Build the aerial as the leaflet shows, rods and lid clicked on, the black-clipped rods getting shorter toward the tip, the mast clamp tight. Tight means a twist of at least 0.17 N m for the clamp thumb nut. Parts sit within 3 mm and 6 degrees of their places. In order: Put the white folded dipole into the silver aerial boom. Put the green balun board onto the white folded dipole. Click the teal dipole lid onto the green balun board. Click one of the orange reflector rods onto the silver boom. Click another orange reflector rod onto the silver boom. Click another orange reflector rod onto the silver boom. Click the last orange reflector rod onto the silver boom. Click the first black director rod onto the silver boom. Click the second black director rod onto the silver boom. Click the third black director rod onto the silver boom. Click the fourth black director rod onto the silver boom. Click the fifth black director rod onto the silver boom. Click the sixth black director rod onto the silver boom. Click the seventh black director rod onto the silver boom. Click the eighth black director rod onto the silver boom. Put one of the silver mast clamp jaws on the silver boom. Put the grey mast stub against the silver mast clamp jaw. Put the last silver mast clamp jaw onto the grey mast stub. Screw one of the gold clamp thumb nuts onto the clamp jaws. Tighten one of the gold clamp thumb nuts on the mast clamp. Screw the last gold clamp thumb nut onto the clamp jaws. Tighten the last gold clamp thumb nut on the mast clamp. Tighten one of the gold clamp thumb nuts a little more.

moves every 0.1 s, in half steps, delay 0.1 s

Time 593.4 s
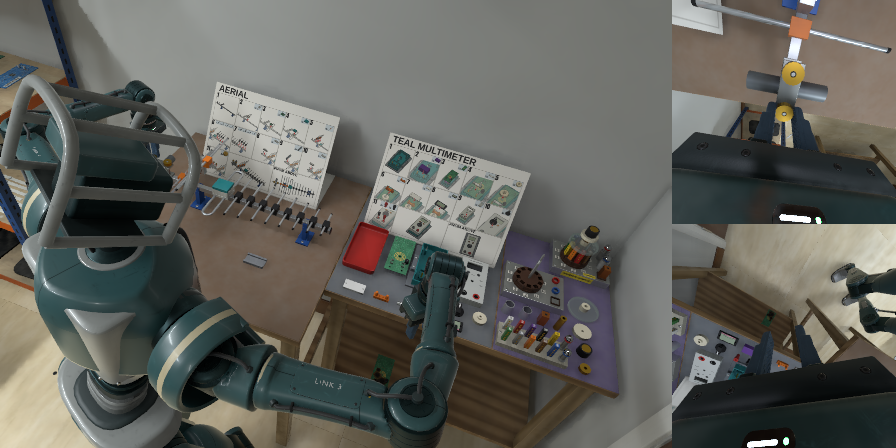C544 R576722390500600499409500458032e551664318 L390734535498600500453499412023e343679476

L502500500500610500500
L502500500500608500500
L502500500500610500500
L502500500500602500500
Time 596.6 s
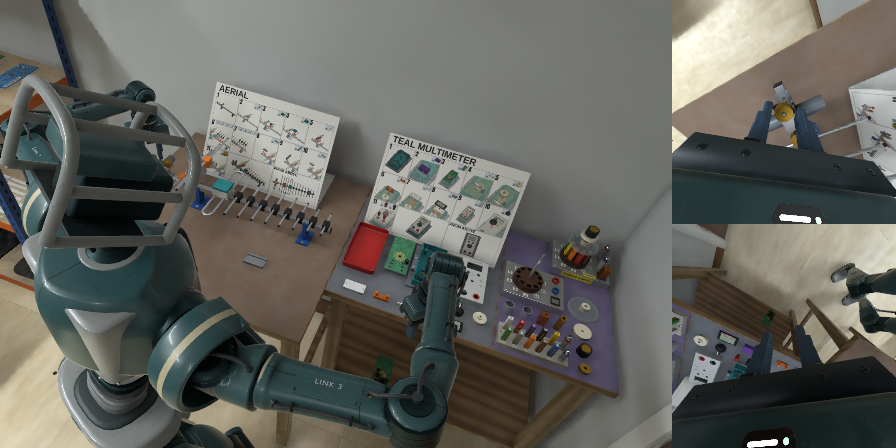C544 R577722390500600499409500458032e551664318 L392734533501600499581499559032e344679476

L500500500500392500500
L500500500500390500500
L500500500500390500500
L500500500500400500485
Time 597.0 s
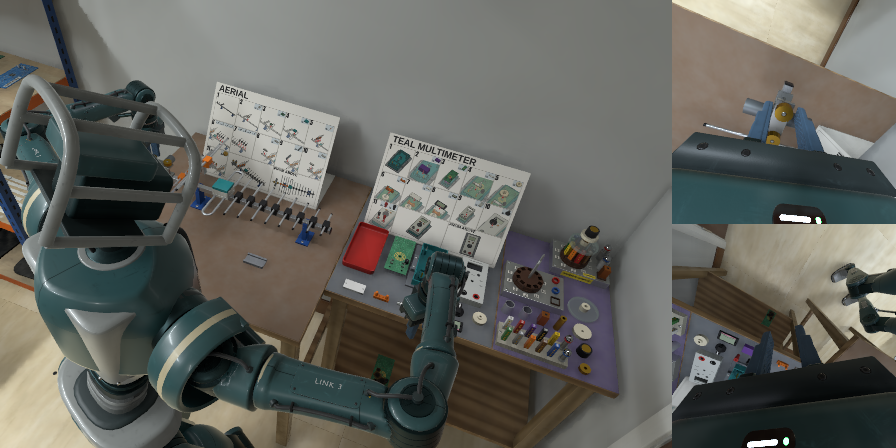C544 R577722390500600499409500458032e551664318 L392734534501600500511499599032e344679477

L500500500500438500500
L500500500500478500500
hold
hold
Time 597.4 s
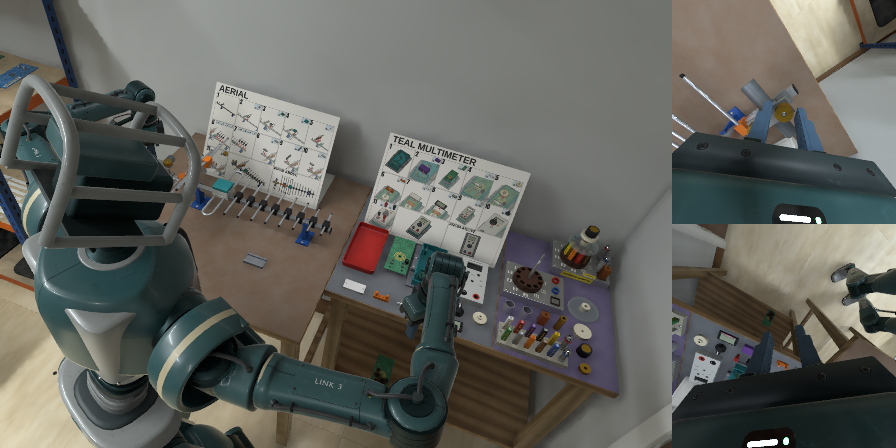C544 R577722390500600499409500458032e551664318 L392734535501600501464500593032e344679476

hold
hold
hold
L500500500500544500500
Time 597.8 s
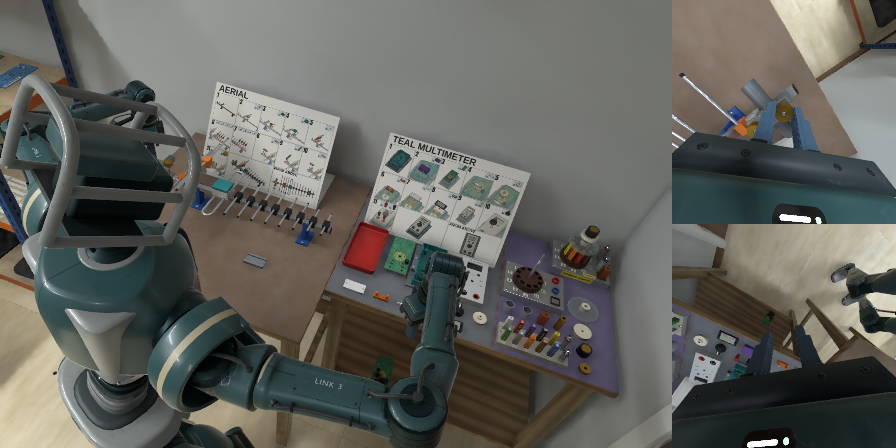C544 R577722390500600499409500458032e551664318 L392734535501600501464500593022e344679476

L500500500500588500500
L500500500500604500500
L500500500500604500500
L502500500500604500500
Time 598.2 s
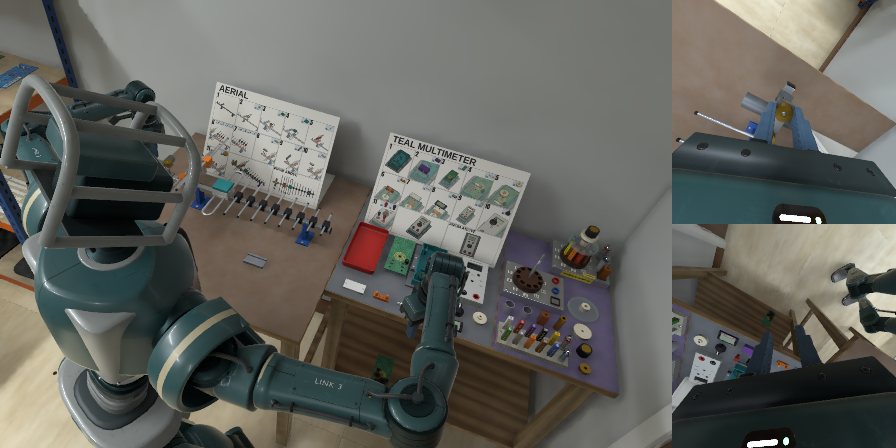C544 R577722390500600499409500458032e551664318 L392734534501600500514499599022e344679477

L502500500500604500500
L502500500500604500500
L502500500500606500500
L502500500500606500500
